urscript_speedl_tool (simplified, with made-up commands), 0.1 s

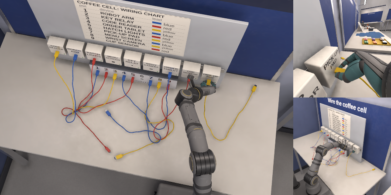R 288 1565 692, 14 64 75, 98 4 -22, 6, tips 12 26 104, 13 52 106, 6 38 53. Base. Camera 1755, 0 93 37, 100 0 0

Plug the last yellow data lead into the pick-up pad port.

speedl(in_tool([-0.018, 0.000, -0.021, 0.00, 0.00, 0.00]), a=5)
rq_move(230)
set_thumb([-0.001, -0.011, 0.001])
set_index([-0.002, 0.011, 0.003])
set_middle([0.000, 0.000, 0.000])
set_base([0.004, 0.000, 0.00])
